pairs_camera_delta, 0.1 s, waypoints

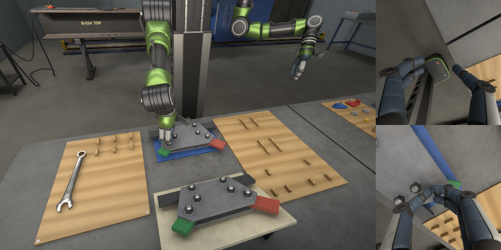R -74 60 682, -5 79 61, -25 58 -77, 1, tips 0 -21 148, 12 -2 139, -12 -4 139. L 578 -270 952, -4 77 64, -31 60 -74, 55, tips 0 37 146, 12 -35 146, -12 -36 146. Base. Camera 537, 4 -77 -63

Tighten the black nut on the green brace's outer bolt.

R: position x=-1 y=+2 z=+5 rotation rx=-0.1 ry=+0.8 rz=+0.6 grip=+7 thumb thumb_x=+0 thumb_y=+2 thumb_z=+3 index index_x=+0 index_y=+10 index_z=+7 middle middle_x=+0 middle_y=+11 middle_z=+6 | L: position x=+0 y=+0 z=+0 grip=+1 index index_x=+0 index_y=+0 index_z=+0 middle middle_x=+0 middle_y=+0 middle_z=+0 | base forward=+0 left=+0 turn_left=+0.0
